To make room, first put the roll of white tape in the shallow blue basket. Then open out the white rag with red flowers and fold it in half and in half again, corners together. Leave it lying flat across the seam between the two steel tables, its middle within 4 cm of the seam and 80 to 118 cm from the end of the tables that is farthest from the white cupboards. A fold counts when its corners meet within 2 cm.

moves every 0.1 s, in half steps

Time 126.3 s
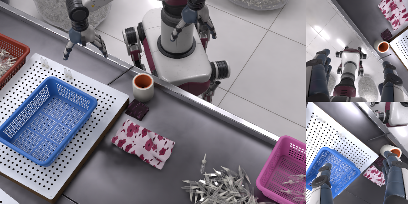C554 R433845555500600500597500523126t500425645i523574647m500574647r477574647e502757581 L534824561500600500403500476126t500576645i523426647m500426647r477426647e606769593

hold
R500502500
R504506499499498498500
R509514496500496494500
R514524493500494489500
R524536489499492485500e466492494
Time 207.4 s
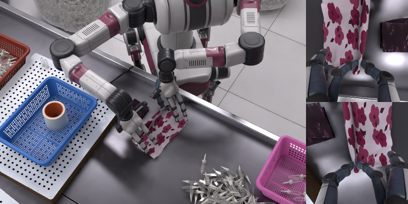C554 R480900498522597499572483433000t500486645i523580644m500503647r477580644e412848556 L510901531500597474425517564001t500517644i523423645m500499645r477420645e588839556

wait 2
R498500502t500506498i500502499m500492496r500502499 L498500500t500492497i500497499m500513492r500498498
R496500503t500500499i500511494m500503498r500511494 L496500503t500498499i500488494m500500497r500490494
R495500505t500492499i500516490m500515499r500515491 L495500505t500505501i500481489m500484501r500483489
R495500505t500490500i500516490m500519500r500513491 L493500506t500508502i500482488m500479502r500483489
R493500506t500490500i500513490r500511492 L493500506t500508502i500487491m500479502r500487490
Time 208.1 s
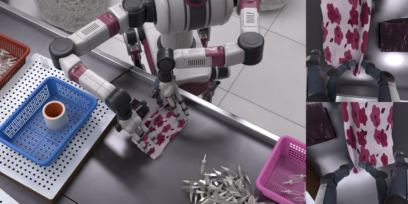C554 R479900499522597499572483433016t500481645i523594636m500514646r477593637e411848557 L509900532500597474425517563015t500520644i523406636m500487646r477405635e587839556

R493500504i500508493r500510492 L493500506t500505501i500491493m500489501r500492494
R495500505t500497500 L495500505m500496500
R495500505r500503497 L495500505r500497497
R495500505 L495500505
R495494505 L495492505
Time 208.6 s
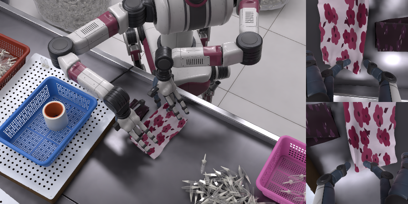C554 R478900500522597499572483433030t500475645i523602629m500523647r477602630e410848558 L507901533500597474425517564030t500525645i523398630m500477647r477398629e586839556

R498456502e500496500 L498458502
R502420502500502500500t500496500m500504499 L506422499500498500500
R509426502502510502500t500488500m500512499 L528414496499494504500
R513452501505520503500t500480500m500520500 L552428493498490511500
R516476499507530503500t500474500m500525500 L577446486499488515500e593490503
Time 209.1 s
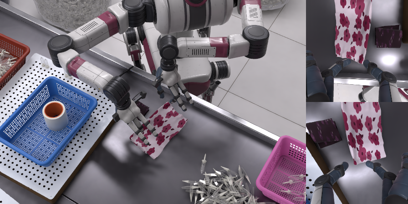C554 R479887501521598499567484427049t500466645i523602629m500533647r477603629e411845557 L512884533498596473422515560030t500525645i523398630m500477647r477397629e593830557

R514484499505534503500t500471500m500527500 L592456483499484516500
R515490501505536503500t500479500m500522500 L599460483499482516500
R517492503507536503500t500484499 L598462481499484516500
R519494502507536503500 L597464475499486513500
R519496502507536505500 L596464470499488506500
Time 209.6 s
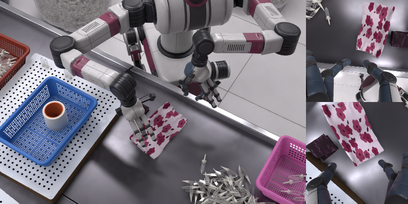C554 R483884501519598497543490410106t500438645i523602629m500562647r477603629e414842554 L534874529488595471413504550030t500525645i523398630m500477647r477397629e621830562

R521496504505536503500 L593464464498488502500
R524496505505536503500t500499500e515500485 L592466460498488500500
R522498506504536501500 L594468460496490501500
R522500506504536501500 L588470461496492501500
R522500508502536500500 L554478476498494500500
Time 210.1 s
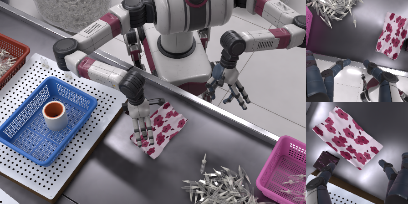C554 R489883502515599496508495400110t500435645i523602629m500563647r477603629e417841551 L561865518488594467409502540030t500525645i523398630m500477647r477397629e638829570

R522500508502536500500 L519492492
R520502508502536500500 L500500498
R522502508502536500500
R524502509502538500500
R524502509502538500500e512502489
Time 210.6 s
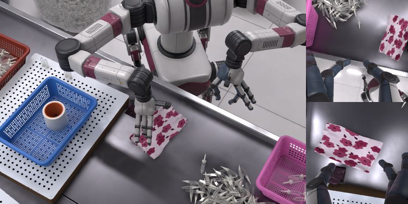C554 R495883504513599493475497403110t500435645i523602629m500563647r477603629e420840548 L564863517489594467408503539030t500525645i523398630m500477647r477397629e639829571

R525504511500536500500
R525504511500536500500
R525504511502536500500
R527504511502536498500
R525504511502536498500
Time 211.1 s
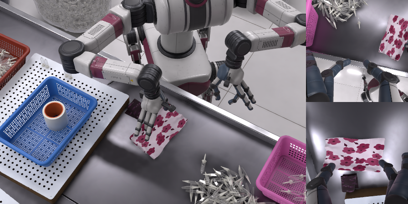C554 R501884507511599491447498415110t500435645i523602629m500563647r477603629e424839546 L564863517489594467408503539030t500525645i523398630m500477647r477397629e639829571

R522502510502534500500
R515502505502522500500
R507500503500508500500
R500500500 L500500500
hold
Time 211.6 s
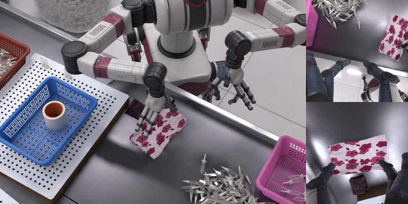C554 R504885508509599489431498427110t500435645i523602629m500563647r477603629e426838544 L564863517489594467408503539030t500525645i523398630m500477647r477397629e639829571

hold
hold
R498512502t500496500m500505499e498512500
R496522503500498500500t500493501m500511499 Le500506498
R494528501502496500500
R494528501502496500500t500495501m500506500
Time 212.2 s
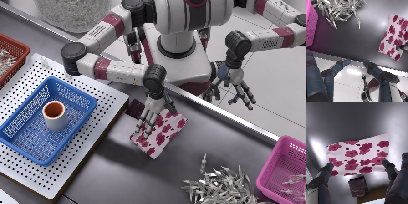C554 R504888509510599490432499426126t500429645i523602629m500572646r477603629e425841544 L564864517489594467408503539030t500525645i523398630m500477647r477397629e639829571

R495528503t500495499
R495528503500496498500t500496499
R496528501
R496530501500498500500
R496530503500498500500
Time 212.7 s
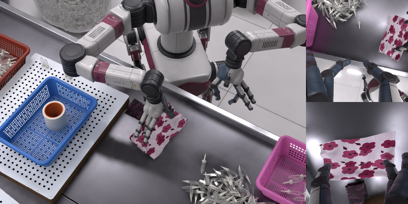C554 R503896509510599490434500425126t500424645i523602629m500574646r477603629e423843545 L564863517489594467408503539030t500525645i523398630m500477647r477397629e639829571

R498530500
R500532500
R499530496
R492520473
R485506450e507510494
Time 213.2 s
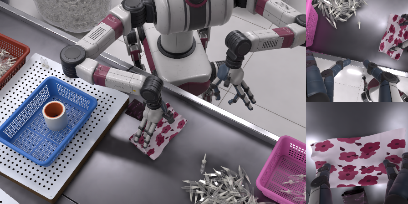C554 R502903507511599490435500424126t500423644i523602629m500574646r477603629e423846545 L564863517489594467408503539030t500525645i523398630m500477647r477397629e639829571

R481504439
R480504435t500502501
R480504435 L500500500
R482504434
R480504435
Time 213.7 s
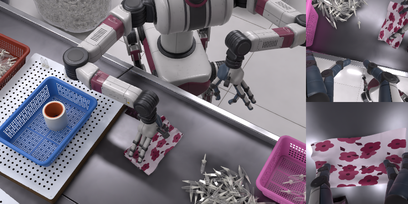C554 R497903491511599491435500424126t500423644i523602629m500574646r477603629e426846543 L564863517489594467408503539030t500525645i523398630m500477647r477397629e639829571

R480504435t500503502m500499501
R480504435e523508485
R483504438
R487504460t500503501
hold
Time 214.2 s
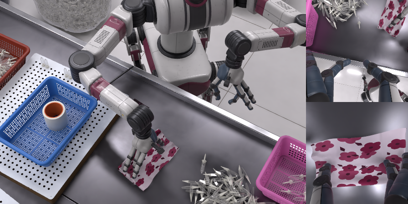C554 R493903477511599491435500424126t500424645i523602629m500575646r477603629e432847539 L564863517489594467408503539030t500525645i523398630m500477647r477397629e639829571

Rt500503501m500498501
Rt500503501
hold
R500500502
R501488506
R496482511
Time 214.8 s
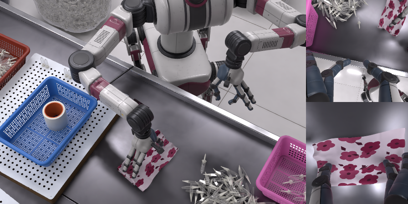C554 R492901477511599490435500424126t500426646i523602629m500574647r477603629e431846540 L564864516489594467408503539030t500525645i523398630m500477647r477397629e639829571

R487484515t500501500m500499500
R478492521t500499499m500500499
R474498522t500498499m500501499
R476500521
R479502519
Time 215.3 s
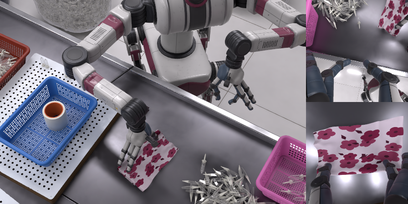C554 R487900482511599490435499424126t500425645i523602629m500574647r477603629e425845544 L564863517489594467408503539030t500525645i523398630m500477647r477397629e639829571

R481504516
R483504516
R482504514
R484506514
R482508514
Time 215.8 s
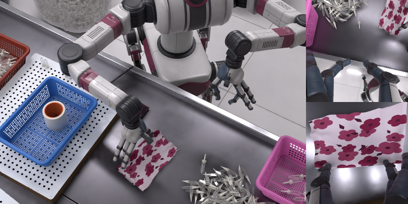C554 R482901486511599490435499424126t500425645i523602629m500574646r477603629e420845548 L564863517489594467408503539030t500525645i523398630m500477647r477397629e639829571

R482510514
R484510514e484512514
R484510514
R488510511
hold
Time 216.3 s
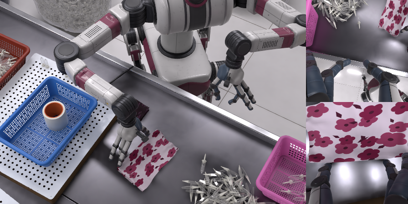C554 R479903489511599490435500424126t500425645i523602629m500574646r477603629e417847551 L564863517489594467408503539030t500525645i523398630m500477647r477397629e639829571

hold
hold
R498474500
R502450498
R525452482503498504500
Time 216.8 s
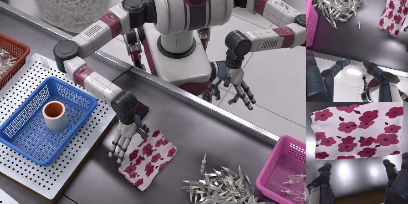C554 R479897489511599490435500424126t500425645i523602629m500574646r477603629e417845551 L564863517489594467408503539030t500525645i523398630m500477647r477397629e639829571

R550474467505496505500
R570492453506494507500
R577496447506494507500e593496437
R581496446506494507500e604496439
R579502447506494507500e604496449
